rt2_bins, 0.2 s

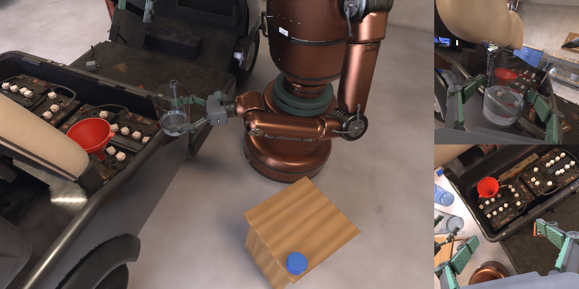R 723 -156 632, 38 18 -91, 43 -90 0, 138. L 697 188 442, 93 -33 -14, -33 -94 1, 114. Camera 801 853 1091, -23 -59 -78, -93 36 0

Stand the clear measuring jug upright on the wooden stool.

0 128 128 128 128 128 128 0 104 154 116 130 129 142 70
